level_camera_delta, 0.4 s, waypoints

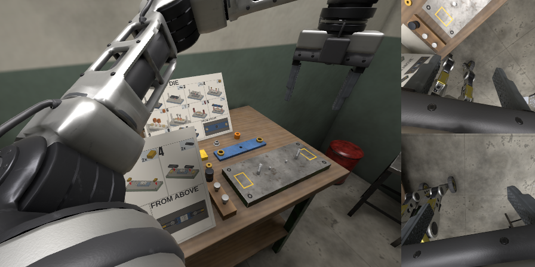R 493 152 -284, 0 100 0, 62 0 -79, 110. L 228 150 332, 0 100 0, 87 0 -50, 78. Base. Head 52 36. Camera 520, 0 58 81, 100 0 0

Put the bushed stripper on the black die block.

R499500500500500500500 L498499500500499500500 B500500633 E500500
